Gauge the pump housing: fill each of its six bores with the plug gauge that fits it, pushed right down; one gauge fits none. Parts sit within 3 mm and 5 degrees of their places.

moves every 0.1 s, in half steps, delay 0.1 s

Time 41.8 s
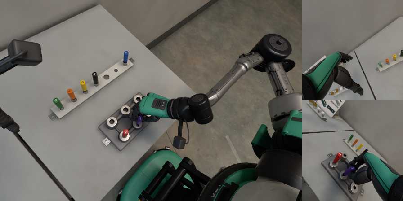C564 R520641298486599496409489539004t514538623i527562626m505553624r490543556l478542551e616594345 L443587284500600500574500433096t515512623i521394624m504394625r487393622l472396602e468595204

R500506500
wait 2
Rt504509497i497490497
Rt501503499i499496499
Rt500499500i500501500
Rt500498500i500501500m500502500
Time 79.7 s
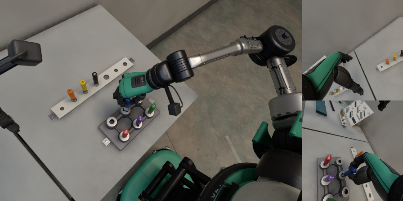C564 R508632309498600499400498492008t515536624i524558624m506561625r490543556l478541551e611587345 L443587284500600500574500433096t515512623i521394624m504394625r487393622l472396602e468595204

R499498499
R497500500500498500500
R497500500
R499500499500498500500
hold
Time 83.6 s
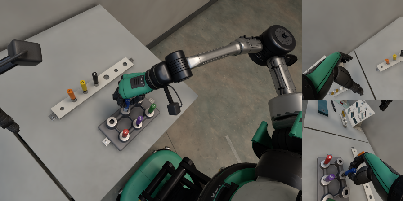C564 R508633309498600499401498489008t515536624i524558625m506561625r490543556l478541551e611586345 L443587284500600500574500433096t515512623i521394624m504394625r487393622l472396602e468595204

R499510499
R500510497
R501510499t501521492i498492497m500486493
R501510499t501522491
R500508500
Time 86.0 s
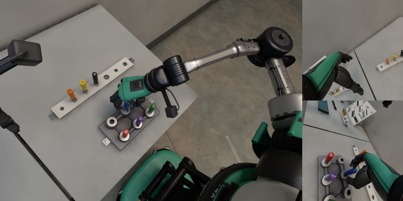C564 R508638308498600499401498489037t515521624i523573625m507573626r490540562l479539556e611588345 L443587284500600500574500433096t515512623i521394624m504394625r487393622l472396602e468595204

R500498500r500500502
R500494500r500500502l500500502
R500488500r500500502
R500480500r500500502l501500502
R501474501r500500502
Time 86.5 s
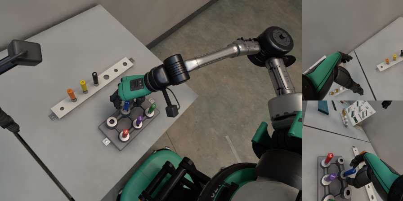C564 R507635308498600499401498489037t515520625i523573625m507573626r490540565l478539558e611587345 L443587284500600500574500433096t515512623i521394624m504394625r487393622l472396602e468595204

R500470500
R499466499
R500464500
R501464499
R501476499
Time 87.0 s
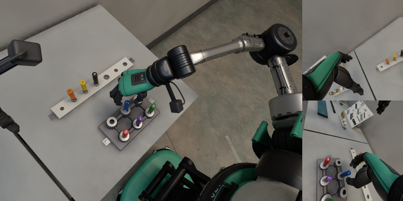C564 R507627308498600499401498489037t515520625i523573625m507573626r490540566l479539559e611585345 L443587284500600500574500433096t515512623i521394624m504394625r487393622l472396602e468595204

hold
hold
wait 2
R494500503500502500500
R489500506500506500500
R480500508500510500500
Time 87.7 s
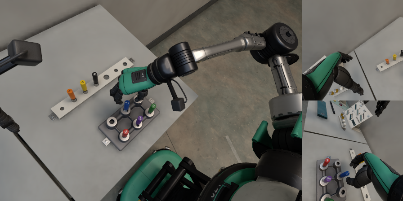C564 R507626309498600499400498490037t515520625i523573625m507573626r490540566l479539559e610584345 L443587284500600500574500433096t515512623i521394624m504394625r487393622l472396602e468595204

R472500514500516500500
R460498520500522500500
R453498524500526500500
R448498527501528501500e452488491
R443498528501530501500e449486489
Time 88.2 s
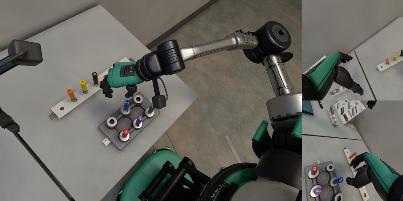C564 R497626314498600499400499509037t515520625i523573625m507573626r490540566l479539559e600582343 L443587284500600500574500433096t515512623i521394624m504394625r487393622l472396602e468595204

R443498528500532500500
R443500528500532500500
R443502528501532501500
R442500527501532501500
R443500528503534500500
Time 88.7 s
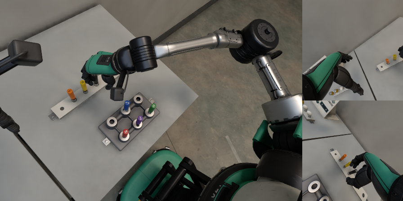C564 R481626321498600500407499537037t515520625i523573625m507573626r490540566l479539559e585581338 L443587284500600500574500433096t515512623i521394624m504394625r487393622l472396602e468595204

R443502528501532501500
R449516525501528501500
R459532521500522500500
R477540514500514500500
R493540504
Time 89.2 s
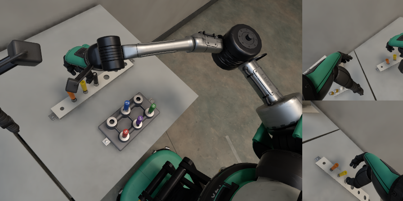C564 R468630328499600500420499559037t515520625i523573625m507573626r490540566l479539559e572582331 L443587284500600500574500433096t515512623i521394624m504394625r487393622l472396602e468595204

R501530501
R503518500
R503508500
hold
R500500500
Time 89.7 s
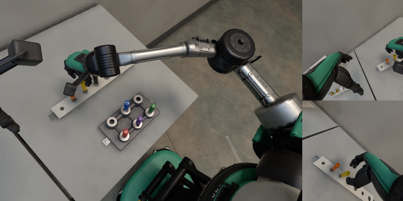C564 R468636328499600500420499560037t515520625i523573625m507573626r490540566l479539559e572585332 L443587284500600500574500433096t515512623i521394624m504394625r487393622l472396602e468595204

hold
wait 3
R501504499t500504499i500499499m499498499
R501510499t501508499i500497500m499496499r500500499l500500499
R503520500t500503500i500499500m500499500r500501500l500500501
R503524500t500505499i500497500m500497499r500500499l500500499
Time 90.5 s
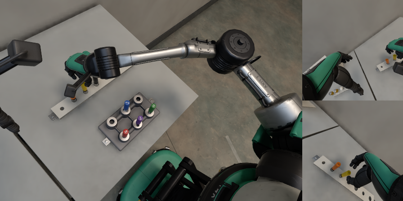C564 R468638328499600500420499560030t516526624i523571625m506570625r490540566l479539559e572586332 L443587284500600500574500433096t515512623i521394624m504394625r487393622l472396602e468595204

R501528499t499497500i501500500m500500501r500500501l500500501
R499526499
R499522499i500501500m500501500
R500516500
R501512499
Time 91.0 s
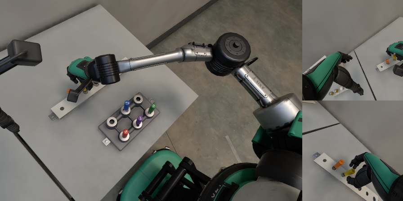C564 R468645328499600500420499560032t515523624i524571625m506570625r490540566l479539560e572588332 L443587284500600500574500433096t515512623i521394624m504394625r487393622l472396602e468595204

R500508500
hold
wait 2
Rt500505500i500495500m500495500
Rt500511500i500490500m500490500
Rt500511500i500489500m500489500
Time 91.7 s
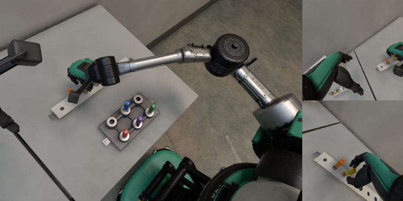C564 R468646328499600500420499560030t515524624i524570625m506569625r490540566l479539560e572589332 L443587284500600500574500433096t515512623i521394624m504394625r487393622l472396602e468595204

Rt501502500i500499500m500499500l500500499
Rt501511497i499495498m500495498r500500498l500500498
Rt502520493i499491497m500491496r500500497l501500497
Rt501513496i499493498m500493498r500500497
Rt501514495i499493498m499492497r500500497l501501497
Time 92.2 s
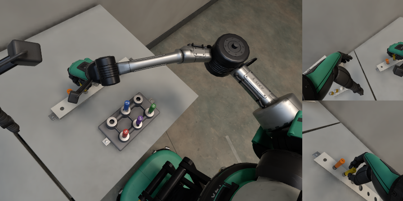C564 R468646328499600500420499560010t516536623i524560625m506561625r490540564l479539558e572589332 L443587284500600500574500433096t515512623i521394624m504394625r487393622l472396602e468595204

Rt501517494i498492497m499490496r500500497
Rt501518493i498491497r500500497l501500498
Rt502520492i498490496m500489495r500500497l500500498
Rm500489495l500500498
Rt501520492i499489497r500501497l500500498
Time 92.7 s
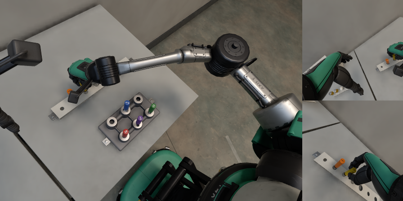C564 R468646328499600500420499560009t516536623i523559624m506561625r490540560l479540554e572589332 L443587284500600500574500433096t515512623i521394624m504394625r487393622l472396602e468595204

R501496499t501521492m500488495l500501498
R500492500t501521491i498489496r500501498
R500484500
R501478499t501520492i498491496m499489495r499501499l500501499
R501468499
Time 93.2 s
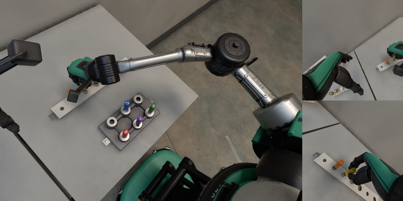C564 R468643328498600500420499560009t516536623i524559625m507561625r490541557l478541552e572588332 L443587284500600500574500433096t515512623i521394624m504394625r487393622l472396602e468595204

R500460500
R503450500t502522491i498490496m499488494r500501499
R507444496
R516446484
R524452468
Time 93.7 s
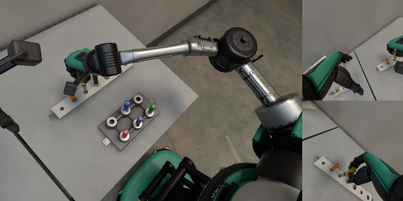C564 R469632327498600500420499560009t516536623i524559624m506560625r490542556l478541551e573583332 L443587284500600500574500433096t515512623i521394624m504394625r487393622l472396602e468595204

R536468453
R544482448501500501500
R547492445
R547496445
R547498445
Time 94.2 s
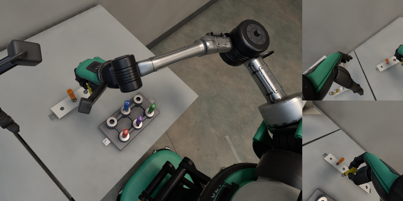C564 R481626313497600501420497560009t516536623i524559624m506560625r490542556l478541551e579578335 L443587284500600500574500433096t515512623i521394624m504394625r487393622l472396602e468595204

R547498445
R545498446
R545496449500500500500
R540502455
R534510463
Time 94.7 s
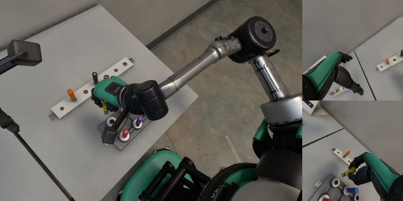C564 R492625301496600501420496560009t516536623i524559624m506560625r490542556l478541551e582577337 L443587284500600500574500433096t515512623i521394624m504394625r487393622l472396602e468595204

R523520475
R510524487
R503522494
R501516499
R500510500
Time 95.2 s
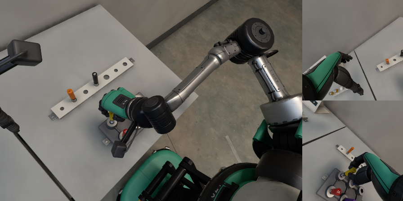C564 R496631296497600501420497560009t516536623i524559624m506560625r490542556l478541551e582579337 L443587284500600500574500433096t515512623i521394624m504394625r487393622l472396602e468595204

hold
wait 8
R500500500
R500502500
R501504501
R501504501
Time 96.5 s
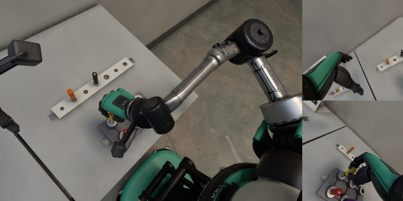C564 R496632296497600501420497560009t516536623i524559624m506560625r490542556l478541551e582579337 L443587284500600500574500433096t515512623i521394624m504394625r487393622l472396602e468595204

R500502500
Rt501522491i498489496r500501500
hold
hold
hold
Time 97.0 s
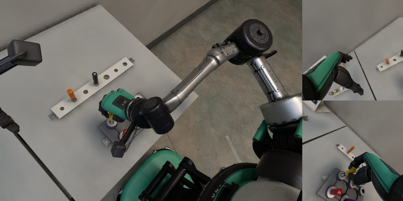C564 R496632296497600501420497560008t515536623i524558624m506560625r490543556l478541551e582579337 L443587284500600500574500433096t515512623i521394624m504394625r487393622l472396602e468595204

hold
hold
hold
hold
R500500500
hold
R499500499
R499500499
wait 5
R500500500
R500502500
R500504500
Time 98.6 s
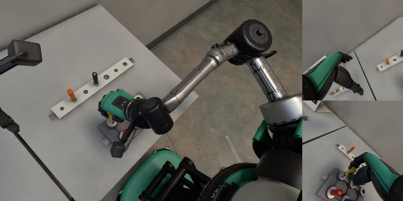C564 R495633296497600501420497560008t515536623i524558624m506560625r490543556l478541551e582580337 L443587284500600500574500433096t515512623i521394624m504394625r487393622l472396602e468595204

hold
R501504501
R501508501
R501510501
R500508500
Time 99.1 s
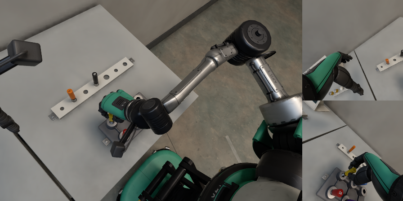C564 R495635297497600501420497560008t515536623i524558624m506560625r490543556l478541551e582581337 L443587284500600500574500433096t515512623i521394624m504394625r487393622l472396602e468595204

R500508500
R500508500
R500508500
R501506499
R501504499501500501500
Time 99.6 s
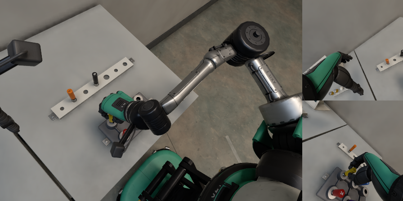C564 R495637297497600501420497560008t515536623i524558624m506560625r490543556l478541551e582581337 L443587284500600500574500433096t515512623i521394624m504394625r487393622l472396602e468595204

R500504500
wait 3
Rt501516494i498492497m500491496
Rt500506498i499497499m500497499
Rt500499500i500501500m500501500
Rt500499500m500501500
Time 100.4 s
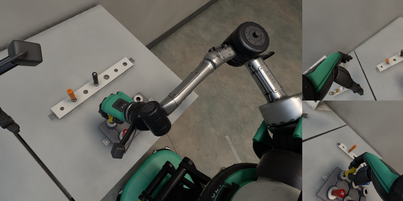C564 R495637296496600502420496560010t515535623i524559624m506561625r490543556l478541551e582582337 L443587284500600500574500433096t515512623i521394624m504394625r487393622l472396602e468595204

Rt500499500i500502500m500502500
Rt500498500i500502500m500502500
Rt500494500i500506500m500506500r500499501l500499501
Rt500488500i500512500m500510500r500500503l501498503
Ri500510501r500499504l501498505
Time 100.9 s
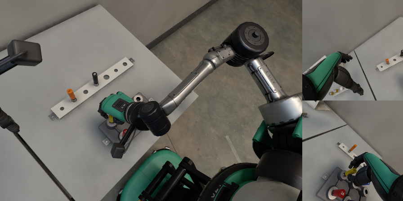C564 R495638297496600502420496560025t515527624i524566625m506568625r490543557l478540552e582582337 L443587284500600500574500433096t515512623i521394624m504394625r487393622l472396602e468595204

Rt500493501r500499503l500499503
Rr500497504l500500502
Ri500501500m501501500r500498504l500500502
Rr500498503
R500494497r500500502
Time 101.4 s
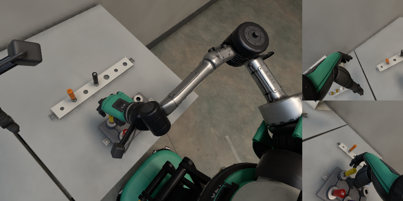C564 R495638297496600502420496560038t515520625i524573625m506573625r490540564l478539557e582582337 L443587284500600500574500433096t515512623i521394624m504394625r487393622l472396602e468595204

R500486497r500500502l501500502
R500480500
R500476500
R500472500l500500501
R500468500
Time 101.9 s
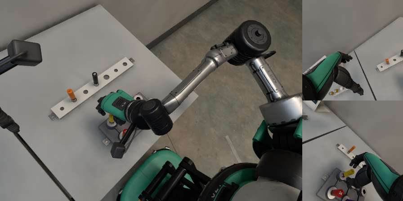C564 R495633296496600501420496560038t515520625i524573625m507573625r490540566l479539559e582580337 L443587284500600500574500433096t515512623i521394624m504394625r487393622l472396602e468595204

R499464501
R500464500
R500476500
hold
hold
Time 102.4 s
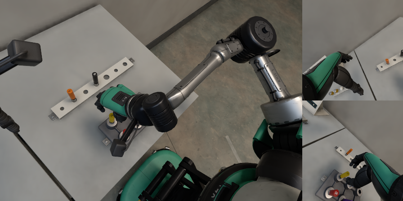C564 R495626296496600502420496560038t515520625i524573625m507573625r490540566l479539559e582577337 L443587284500600500574500433096t515512623i521394624m504394625r487393622l472396602e468595204

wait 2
R497500503
R490500507
R479500513
R469498520499502499500
R459500527
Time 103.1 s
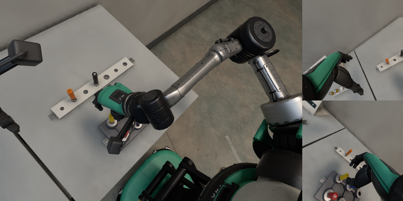C564 R493626298497600501420496560038t515520625i524573625m507573625r490540566l479539559e581577336 L443587284500600500574500433096t515512623i521394624m504394625r487393622l472396602e468595204

R452500531500502500500
R445502535500502500500
R440502539500504500500
R436502541
R433500541500502500500
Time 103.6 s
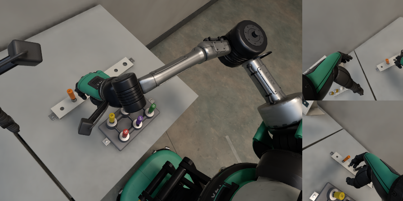C564 R477626308498600501422498562038t515520625i524573625m507573625r490540566l479539559e573579331 L443587284500600500574500433096t515512623i521394624m504394625r487393622l472396602e468595204

R433500541500502500500
R438502539501502501500
R446514534501504501500
R456526527
R476536515
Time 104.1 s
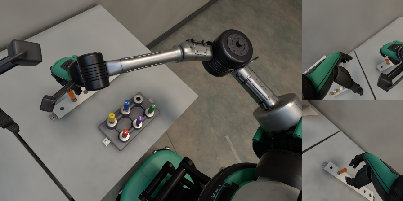C564 R461629317500600500423499564038t515520625i524573625m507573625r490540566l479539559e562582323 L443587284500600500574500433096t515512623i521394624m504394625r487393622l472396602e468595204

R491536506
R500528500
R501518499
hold
hold
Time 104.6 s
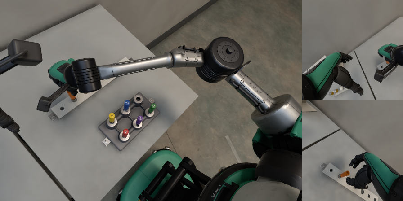C564 R459636319499600501423499564038t515520625i524573625m507573625r490540566l479539559e562585323 L443587284500600500574500433096t515512623i521394624m504394625r487393622l472396602e468595204

hold
hold
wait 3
R501506499t500502500i499499500
R501512499t501507499i499497500m500498500r500501500
R500518500t500503500i500498500
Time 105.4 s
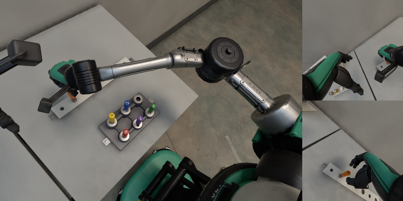C564 R459637318499600501423498564037t515521625i524572625m507573625r490540566l479539559e562585323 L443587284500600500574500433096t515512623i521394624m504394625r487393622l472396602e468595204

R500524500t500504499i500498500
R501526499t500498500m500499500
R501524499
R500520500
R500518500
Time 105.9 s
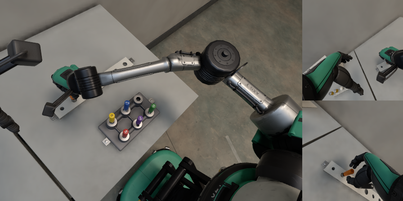C564 R459644318499600501423499564032t515523624i524570625m507571625r490540566l479539559e562588323 L443587284500600500574500433096t515512623i521394624m504394625r487393622l472396602e468595204

R500512500
R501506499
R501502499
R500500500
hold
hold
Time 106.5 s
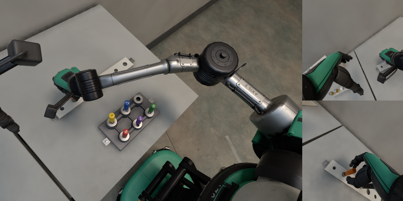C564 R459646318499600501424498564032t515523624i524570625m507571625r490540566l479539559e561589323 L443587284500600500574500433096t515512623i521394624m504394625r487393622l472396602e468595204

Rt500502500i500497500m500498500
Rt500508500i500492500m500493500
Rt500511500i500488500m500489500
Rt500511500i500495500m500489500
Rt500503500i500495500m500496500
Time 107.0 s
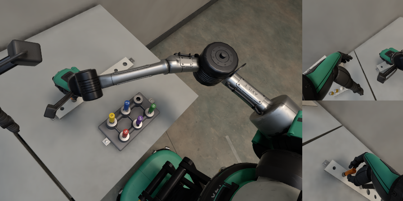C564 R459646318499600501423498564013t515532624i524560626m507561625r490540566l479539559e561589323 L443587284500600500574500433096t515512623i521394624m504394625r487393622l472396602e468595204

Ri500499500
Rt501511496i499493498m499495497r500500499l500500499
Rt502522491i498489495m499490495r500500497l500500497
Rt502522491m499489495l501500497
Rt501515495i499493498m500492497r500500497
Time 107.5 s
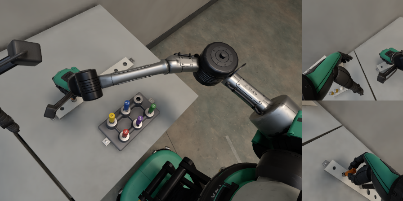C564 R459646318499600501423498564009t516535623i523557625m506561625r490540564l478539557e561589323 L443587284500600500574500433096t515512623i521394624m504394625r487393622l472396602e468595204

Ri499493497m500491496r500500497l501501498
Rt501515494l501501498
Rt501515495i498493498r500500497l500500498
Rt500514495i498494498l500500498
Rr500501497l500500498
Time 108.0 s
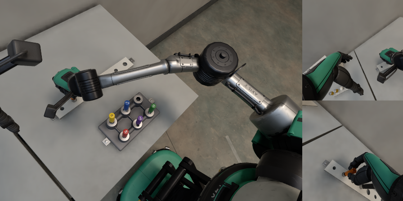C564 R459646318499600501423498564009t516535623i523557625m506561625r490540559l479540554e561589323 L443587284500600500574500433096t515512623i521394624m504394625r487393622l472396602e468595204

hold
R501494499t501513496m499492497l500501498
R501488499r499501498
R500480500
R501472501
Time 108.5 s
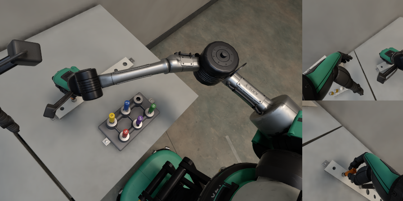C564 R459644318499600501423498564009t515535624i523557625m505560625r490542557l479541551e561588323 L443587284500600500574500433096t515512623i521394624m504394625r487393622l472396602e468595204

R501460501
R500452500t500515494m500491496r500501500l500501500
R503444500t501518493i499493497
R511440500500498500500t501519492i499492497m500489495
R531444503500496500500t501520492
